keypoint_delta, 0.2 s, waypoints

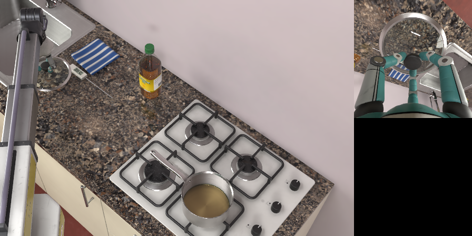R -473 1473 1297, 0 100 0, -75 0 66, 33, tips 0 -24 146, 20 12 146, -22 13 146. Camera 1686, 1 81 58, 100 -2 0

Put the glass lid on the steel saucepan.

R542500465488501509510501490t500515494i480489490m520489490
